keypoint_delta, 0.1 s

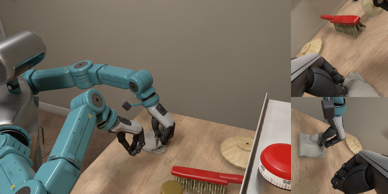R -72 551 669, 0 100 0, 95 0 31, 0, tips 14 47 123, 22 51 125, 6 51 124. L 26 612 800, -10 99 6, -87 -12 48, 0, tips 14 -41 125, 22 -51 126, 3 -49 127. Camera 642, -2 48 88, 100 5 0

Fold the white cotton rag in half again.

R500500500496500499504500502t506532481i497477488m499490495 L494497505514505491536500479t501513499i500484500m501479501
